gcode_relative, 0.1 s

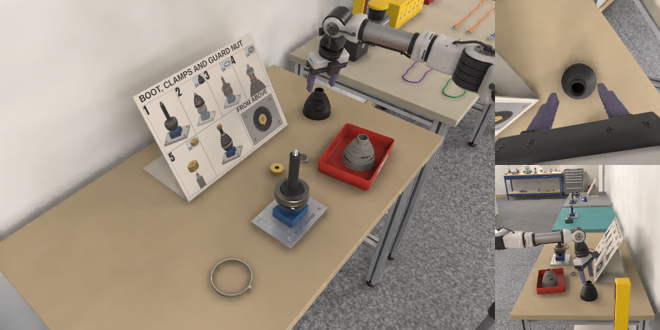R 745 -523 948, 11 -16 -98, -83 -56 0, 66. Base. Camera 723 601 1674, 16 -70 -69, -98 -21 -2

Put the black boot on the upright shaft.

G91 G1 X1.3 Y-1.9 Z-6.7
